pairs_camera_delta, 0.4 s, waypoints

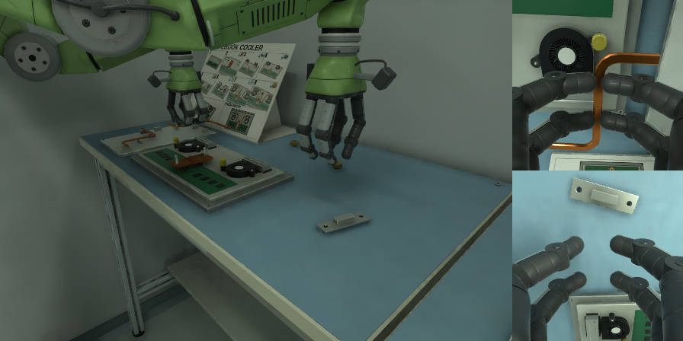R 121 -32 534, 1 92 39, -76 26 -60, 21, tips 19 -19 147, 18 19 147, -18 19 147, -18 -19 147. L -178 -118 861, 3 92 39, -66 -27 70, 3, tips 18 10 130, 18 -9 131, -18 -9 130, -18 10 131. Base. Camera 283, -1 -92 -39

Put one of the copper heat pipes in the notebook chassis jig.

R: position x=+0 y=+0 z=+0 rotation rx=+0.0 ry=+0.0 rz=-0.1 grip=+1 thumb thumb_x=+0 thumb_y=+0 thumb_z=+0 index index_x=+0 index_y=+0 index_z=+0 middle middle_x=+0 middle_y=-1 middle_z=+0 ring ring_x=+0 ring_y=+0 ring_z=+0 | L: position x=+72 y=+46 z=-119 rotation rx=-0.6 ry=+0.3 rz=-0.9 grip=-3 thumb thumb_x=+0 thumb_y=-2 thumb_z=-1 index index_x=+0 index_y=+4 index_z=-3 middle middle_x=+0 middle_y=+4 middle_z=-2 ring ring_x=+0 ring_y=-5 ring_z=-3 | base forward=+0 left=+0 turn_left=+0.0
